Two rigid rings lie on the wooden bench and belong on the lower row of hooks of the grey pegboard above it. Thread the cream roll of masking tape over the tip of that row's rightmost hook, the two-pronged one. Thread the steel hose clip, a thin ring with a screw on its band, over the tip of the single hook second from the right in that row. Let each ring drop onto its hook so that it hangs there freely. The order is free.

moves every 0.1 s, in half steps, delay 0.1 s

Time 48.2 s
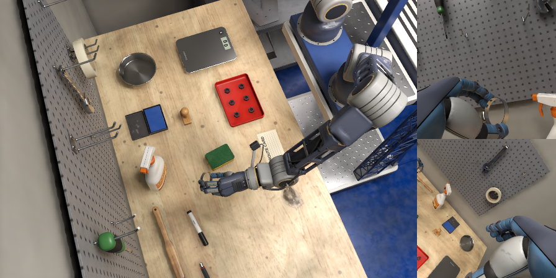C569 R535706452500600500405500467081t513490603i518589604m503590605r489590602e624701488 L493796331425561525560548564037t513486605i520435605m505437605r492466554e591721356

L481450523515480517500
L481452523517480516500
L481454523517480516500
L480454524515480517500
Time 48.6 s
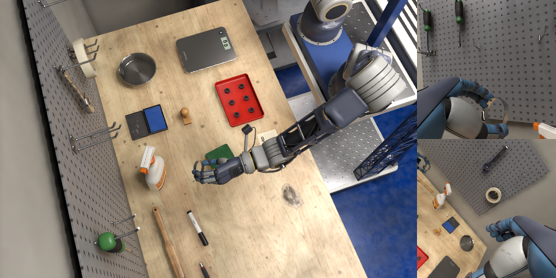C569 R535706452500600500405500467081t513490603i518589604m503590605r489590602e624701488 L488785336415548519543546578037t513486605i520435605m505437605r492466554e589716363

L479454522515480517500
L476454522517480516500
L475452525515480517500
L475454525515480517500
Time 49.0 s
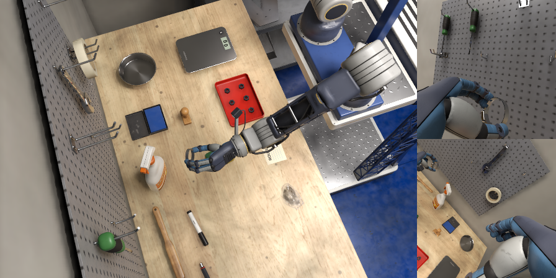C569 R535706452500600500405500467081t513490603i518589604m503590605r489590602e624701488 L482774341407535511525540588037t513486605i520435605m505437605r492466554e586712370

L474454523515480517500
L471456522517480516500
L469456522517480516500
L468458520515478517500
